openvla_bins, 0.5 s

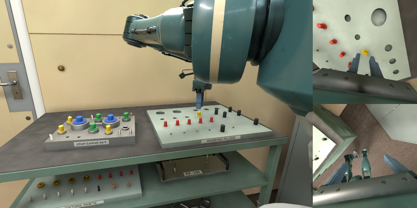R 584 -89 429, 1 96 29, 94 9 -33, 110. L 196 6 746, 1 96 28, 45 -25 85, 29. Base. Camera 292, -1 -96 -29

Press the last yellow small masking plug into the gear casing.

128 128 128 128 128 128 255 128 133 130 128 128 128 66 128 128 128
